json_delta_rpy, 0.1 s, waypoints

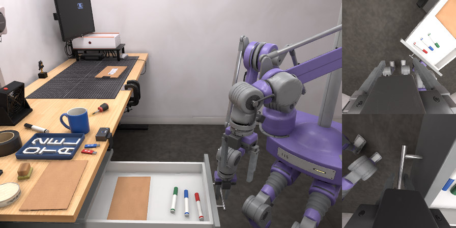R 300 -186 16, -12 -12 -98, 71 -71 0, 26. L 440 -58 304, 0 0 -100, 0 -100 0, 80. Camera 1007 260 801, -61 -65 -44, -73 69 -1

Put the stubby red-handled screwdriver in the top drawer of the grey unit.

{"right": {"position": {"x": -5.6, "y": -3.9, "z": 79.9}, "rotation": {"roll": -0.1, "pitch": 0.2, "yaw": 0.0}}, "left": {"position": {"x": 0.1, "y": -0.3, "z": 0.4}, "rotation": {"roll": 0.0, "pitch": -0.2, "yaw": 0.0}}}
